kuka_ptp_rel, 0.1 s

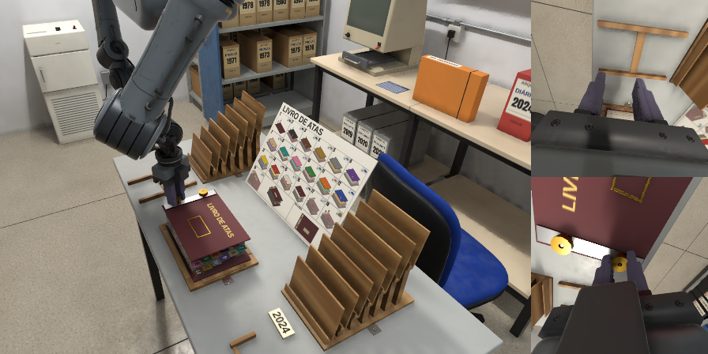R joints -36 -6 -66 79 61 -49 66, -32 78 112, 0 0 -100, -86 -50 0, 23. L joints -49 73 -54 116 14 -28 -19, -60 334 163, 0 -14 -99, 100 0 0, 41. Torso joints 720. Base. Camera -231 -797 773, 40 72 -57, 88 -48 0

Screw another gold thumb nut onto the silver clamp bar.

R: PTP_REL {A1 0.06, A2 -0.03, A3 -0.05, A4 -0.05, A5 -0.01, A6 -0.03, A7 0.06}
R: GRIP(38.1)
L: PTP_REL {A1 0.00, A2 0.06, A3 0.01, A4 0.01, A5 0.00, A6 0.02, A7 0.04}
